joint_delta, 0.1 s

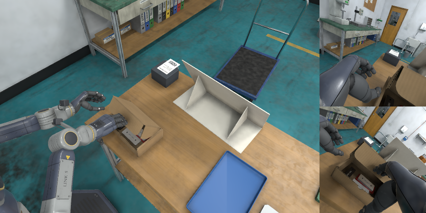R joints -89 -17 43 113 -25 -62 48, 412 -50 998, 26 3 -97, 96 13 26, 96, tips 15 -13 122, 21 106 124, 4 107 125, -13 107 122, -28 103 103. L joints 17 -20 -28 96 -66 -16 122, 479 106 981, 68 -49 -55, -66 -74 -16, 35, tips 15 -22 124, 21 -72 126, 4 -72 125, -12 -73 121, -27 -75 109. Torso joints 760. Base. Camera 241 -492 1708, 44 43 -79, 69 -72 0

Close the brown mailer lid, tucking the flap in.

R500501502499502500498499i500500501m499500500r500500500l500501499 L334521658539771485238509t500504500i500495500m500495500r500495500l500495500 B500500500
